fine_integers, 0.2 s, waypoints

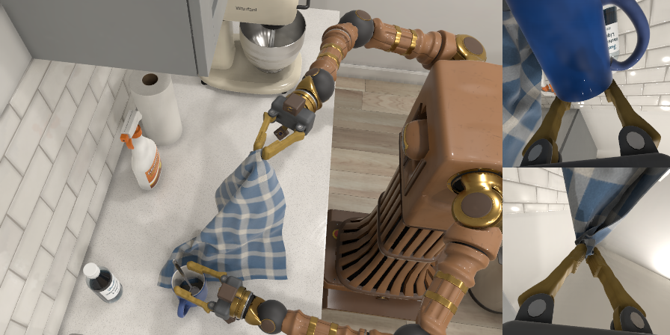R 526 261 411, 44 89 8, -90 44 0, 2. L 670 441 109, 96 -27 -1, 27 96 0, 46. Camera 487 723 1118, 7 -51 -86, -99 -14 0
52611,26115,41071,-8211,13165,8902,208,67023,44125,10860,2146,15664,-2089,4604

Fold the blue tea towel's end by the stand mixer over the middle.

53387,27820,45271,-7625,11894,9544,463,67058,44092,10409,2143,15768,-2082,4618
